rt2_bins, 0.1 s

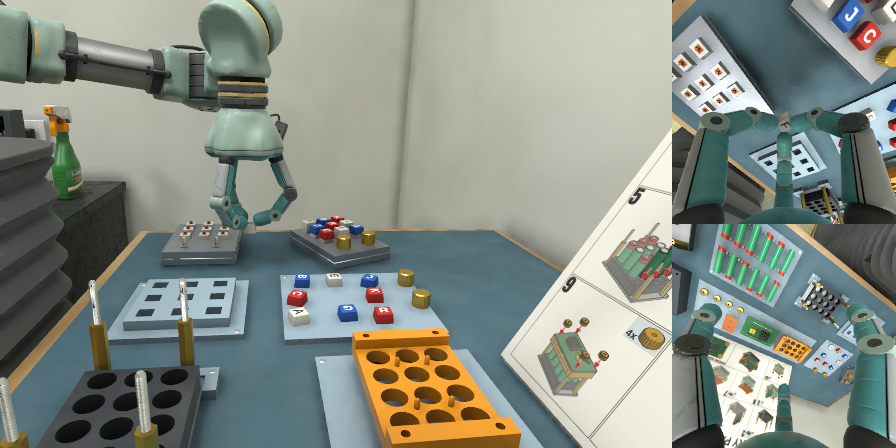R 419 -293 1076, 0 0 -100, 0 100 0, 142, tips 0 -82 147, 71 41 147, -71 41 147. L 429 133 856, 1 -1 -100, 100 0 1, 15, tips 0 16 132, 14 -7 133, -13 -7 133. Camera 456 -429 1025, 15 95 -28, 99 -15 4

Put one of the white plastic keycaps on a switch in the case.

0 128 128 128 128 128 128 0 128 128 128 128 128 128 128 128 128 116 142 128 128 128 129 255 128 128 128 128 128 128 128 128 128
